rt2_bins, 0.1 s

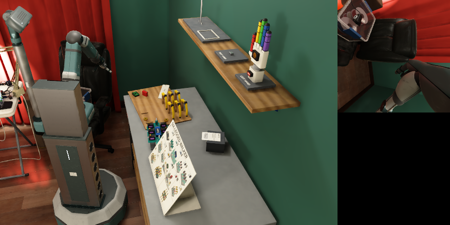R 656 -62 161, 37 -51 -77, 81 59 0, 72, tips 15 -12 123, 15 105 124, 6 44 74. Base. Camera -1441 -742 1258, 81 7 -58, 9 -100 0

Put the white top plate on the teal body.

0 127 124 127 128 128 126 70 128 131 129 128 126 129 128 128 128 128 128 128
